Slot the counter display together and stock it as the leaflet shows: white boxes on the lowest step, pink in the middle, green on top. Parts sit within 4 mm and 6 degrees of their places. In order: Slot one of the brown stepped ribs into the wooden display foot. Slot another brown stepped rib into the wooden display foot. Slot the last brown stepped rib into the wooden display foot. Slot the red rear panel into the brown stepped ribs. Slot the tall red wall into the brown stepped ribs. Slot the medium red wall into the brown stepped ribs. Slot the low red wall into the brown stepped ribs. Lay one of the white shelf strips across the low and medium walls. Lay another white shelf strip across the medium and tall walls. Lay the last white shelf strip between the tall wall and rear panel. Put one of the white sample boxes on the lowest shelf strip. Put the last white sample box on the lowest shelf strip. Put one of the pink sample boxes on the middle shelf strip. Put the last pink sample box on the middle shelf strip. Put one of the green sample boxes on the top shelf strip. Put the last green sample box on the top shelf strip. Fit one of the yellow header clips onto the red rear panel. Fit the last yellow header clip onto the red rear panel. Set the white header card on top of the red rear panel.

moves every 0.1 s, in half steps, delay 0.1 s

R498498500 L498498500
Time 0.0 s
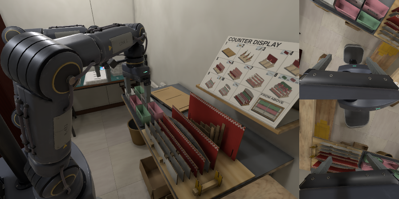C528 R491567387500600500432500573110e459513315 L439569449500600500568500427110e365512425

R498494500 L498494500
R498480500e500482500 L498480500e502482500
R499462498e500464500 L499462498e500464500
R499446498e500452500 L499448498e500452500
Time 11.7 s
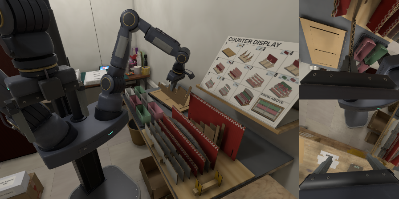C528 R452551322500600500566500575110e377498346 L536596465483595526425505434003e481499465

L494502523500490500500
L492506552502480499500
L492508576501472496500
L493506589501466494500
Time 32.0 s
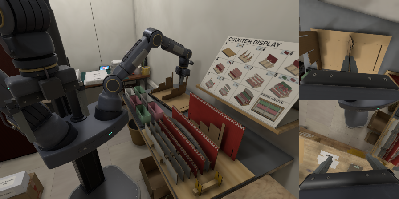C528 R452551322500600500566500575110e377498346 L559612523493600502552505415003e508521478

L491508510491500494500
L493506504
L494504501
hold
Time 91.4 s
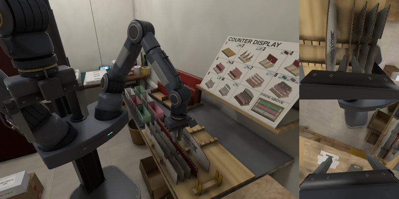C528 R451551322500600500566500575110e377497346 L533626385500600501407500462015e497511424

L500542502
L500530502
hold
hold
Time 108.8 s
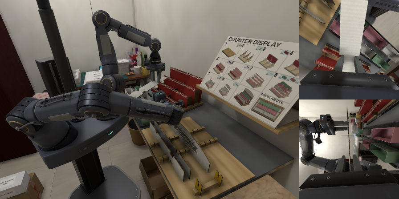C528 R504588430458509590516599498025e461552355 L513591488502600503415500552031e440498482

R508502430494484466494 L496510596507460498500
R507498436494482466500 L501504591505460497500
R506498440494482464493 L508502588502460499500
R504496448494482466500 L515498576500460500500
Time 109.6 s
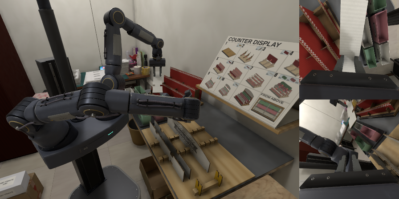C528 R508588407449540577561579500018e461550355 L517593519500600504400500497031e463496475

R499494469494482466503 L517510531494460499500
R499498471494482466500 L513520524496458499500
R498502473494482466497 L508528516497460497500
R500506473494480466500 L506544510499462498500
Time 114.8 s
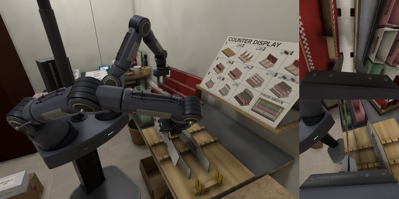C528 R516605384467577554594523525003e458545352 L523609521501600500408501461040e486502470

R475458545506518536500 L496424448498530500507
R478470550504518536500 L496424448498530500500
R477476554502518535500 L497426446498532500504
R476480556502518535500 L497428446498532500500
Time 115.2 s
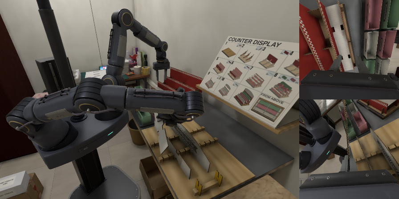C528 R511598394456566561588546514003e460547356 L523594510501600499402501482051e464496475

R476482558504518536500 L495428441496532501505
R475484560504518536500 L494430439496532501500
R478484558504518536500 L494434437496532501506
R478486558506518534500e502508499 L495440435496532501500
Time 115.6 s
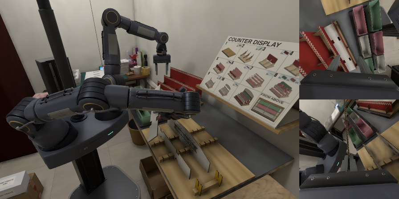C528 R507595406449552568574567505003e461549358 L523580498500600497400501505062e450497481

R482488559506518534500 L495448433496532501506
R484488560506520534500 L495458435496532501500
R483488564506520534500 L492466438496532501500
R485488564506520534500 L488482446498532500500
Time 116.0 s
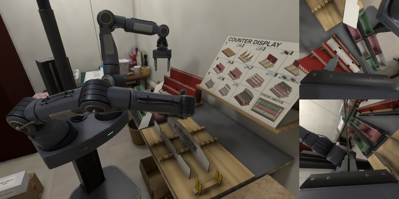C528 R504592418447536577556583499003e461549358 L522571484499600494404500527068e446499484

R485488564506518534500 L483498451500532500500
R485488564508518535500 L482512455502532499500
R487488565508520535500 L481522458502530499500
R487488563508520535500 L480530464503530497500
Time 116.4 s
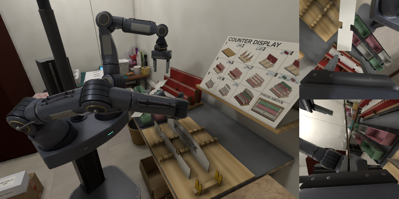C528 R501590432451519585533594497003e461550358 L520573475498600496412500548068e444500487

R488488561506520534500 L480534471505528497500
R488488561507518532500 L483536475505524497500
R490488559505518530500 L486538482503518497500
R492490550504514526500 L488534489503512497500
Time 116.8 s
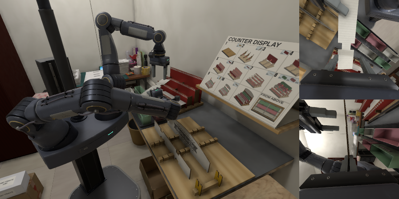C528 R500588445460505591509600499003e461550359 L517580470500600499422500563068e443501488

R494492534504510519500 L491526494
R496496518 L495514497500502500500
hold
hold
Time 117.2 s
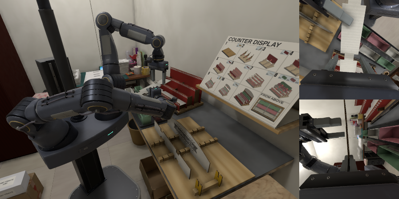C528 R499587449464500593500600500003e462550359 L516584469500600500424500565068e444501488

hold
L498508501
L500516502
L500520502
L498516501
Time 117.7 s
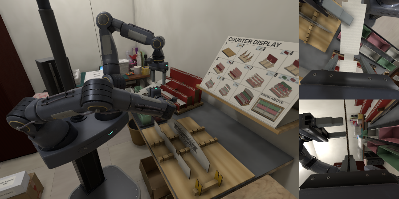C528 R499587449464500593501600500003e462550359 L516586469500600500424500565068e445500487

L498510501
hold
hold
L496498499500500500460
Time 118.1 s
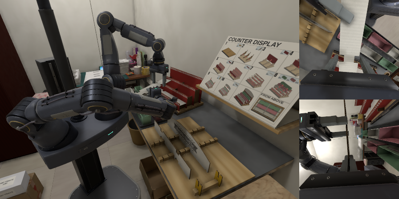C528 R499587449464500593501600500003e462550359 L516589469500600500424500565068e446500487

L496498499500500500460
L496498499500500500460
hold
L498498500500500500460
L498498500500500498460
L498498500500500498463
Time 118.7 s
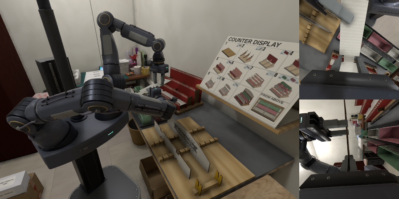C528 R499587449464500593501600500003e462550359 L516588469500600500424500565032e446500487

L496498499
R496498499500500502500
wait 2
R498498501500500500519
hold
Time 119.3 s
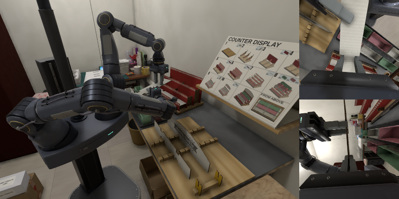C528 R499587449464500593501600500003e462550359 L516588469500600500424500565031e446500487

hold
hold
hold
hold
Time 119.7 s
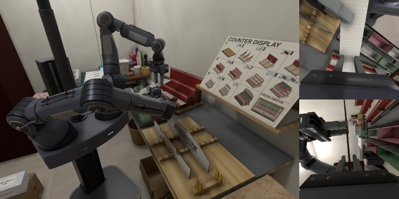C528 R499587449464500593500600500022e462550360 L516588469501600500424501565031e445500487

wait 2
R506500477 L489498520
R513500454500500498500 L482498539
R517502430498496489500 L481494553500496500500
R516502424497492479503 L487488556500490502500
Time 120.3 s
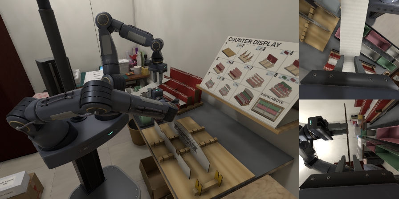C528 R502587441463501593503600500022e461551357 L514588476501600500423501564031e442501488

R518502418495488470500 L493474572500478502500
R516502415492484465500 L499464590500466502500
R513500421492482463494 L505460598498460501500
R512498425492482463500 L512464597498460501500
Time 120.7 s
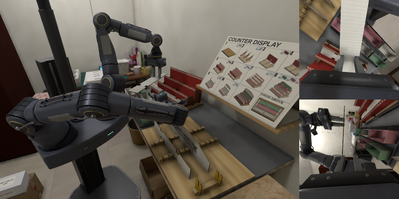C528 R506588424456515588526596497025e461552354 L514582493500600498411501546031e440501487

R512498433492484463500 L517470592500460500500
R509498438492482463500 L519474591500460500500
R505498444492482463504 L524482588500460500500
R501496451492482463500 L532494582498460500500
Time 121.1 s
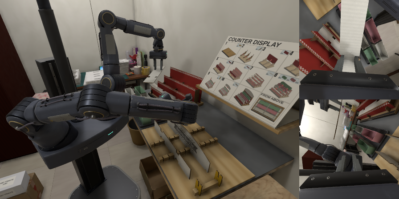C528 R508588411451532582550586497019e461552355 L519577512500600497402500520031e450498483

R502494459494482466500 L539504571500462500500
R500496467493484470500 L539506559502464500500
R499500471493484470500 L541514551502466499500
R497498470494482466503 L540524549502462499500
